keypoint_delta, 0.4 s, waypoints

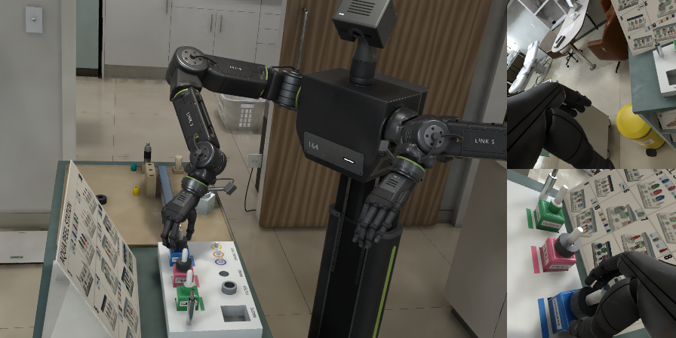R -91 740 1272, 0 100 1, -58 1 -81, 46, tips 13 9 105, 20 68 105, 5 68 105, -8 34 52, -18 33 47. L 289 546 1042, 0 100 0, 70 0 72, 81, tips 13 10 103, 18 -89 104, 3 -90 105, -11 -90 102, -24 -88 86. Base. Camera 836, 4 39 92, 99 -11 0

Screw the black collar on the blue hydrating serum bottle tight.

R500499501454500506546499492t500501500i500500500m500500500r500500502l500500501 L501500499 B500500500
